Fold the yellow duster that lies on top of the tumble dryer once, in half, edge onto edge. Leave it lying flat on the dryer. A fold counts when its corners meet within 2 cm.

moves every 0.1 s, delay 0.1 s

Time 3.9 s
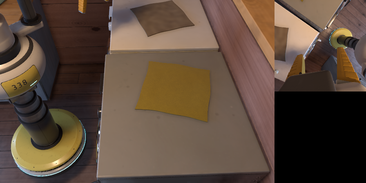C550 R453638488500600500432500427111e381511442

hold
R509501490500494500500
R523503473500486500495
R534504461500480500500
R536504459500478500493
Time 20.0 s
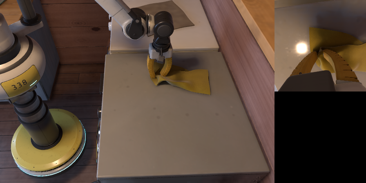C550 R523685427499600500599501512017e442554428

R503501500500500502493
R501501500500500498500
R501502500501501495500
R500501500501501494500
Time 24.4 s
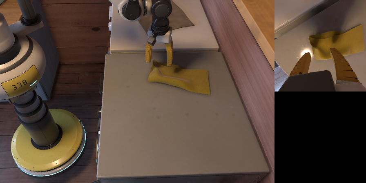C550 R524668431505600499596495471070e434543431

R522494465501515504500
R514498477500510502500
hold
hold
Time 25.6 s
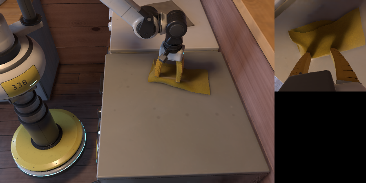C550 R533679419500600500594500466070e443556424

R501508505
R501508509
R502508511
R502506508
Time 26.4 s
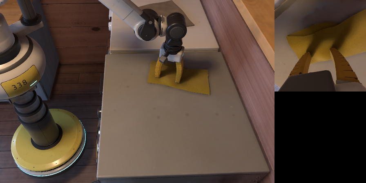C550 R533684423500600500594500466070e445560426

R499475501500499500515
R491466504500496500500
R481466507500493500520
R472472511500491500500
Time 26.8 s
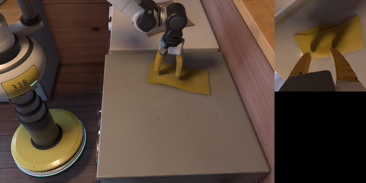C550 R531673424500600500595500470070e442554427

R469482512500491500500
R479492508500494500500
R492498502
hold
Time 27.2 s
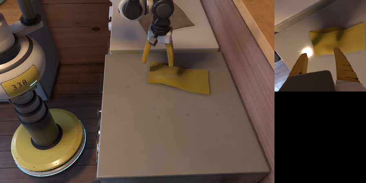C550 R521666428501600500598499480090e433542429

hold
hold
hold
R500500500
hold
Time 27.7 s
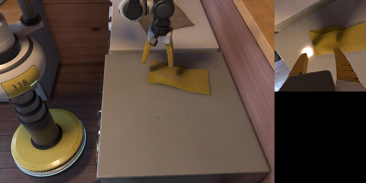C550 R521666428500600500598500480090e433542429

hold
R486491491
R471482480
R460481473
R459486473
R460491474500500501500
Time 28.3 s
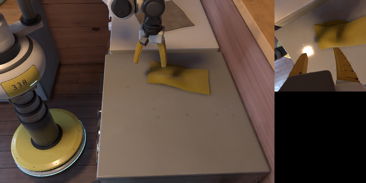C550 R511661421501600500598499480090e426534426

R459492473
R457493471
R461494474
R476496484
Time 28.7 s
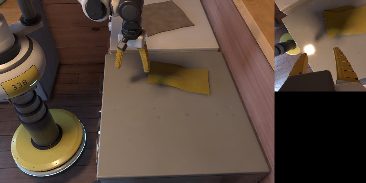C550 R493657410501600500598499480090e414525421

hold
R500501499
hold
hold
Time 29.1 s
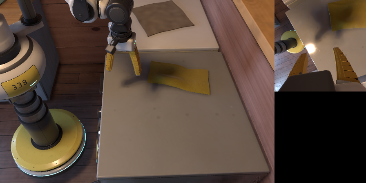C550 R487656406500600500598500480090e411523420

hold
hold
hold
hold
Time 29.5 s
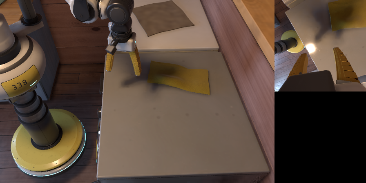C550 R487656406500600500598500480090e411523420

hold
hold
hold
hold
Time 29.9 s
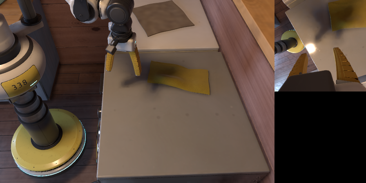C550 R487656406500600500598500480090e411523420

hold
hold
hold
hold
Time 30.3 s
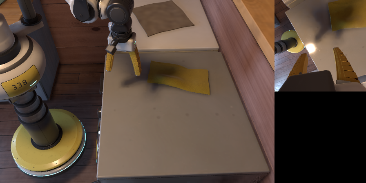C550 R487656406500600500598500480090e411523420

done
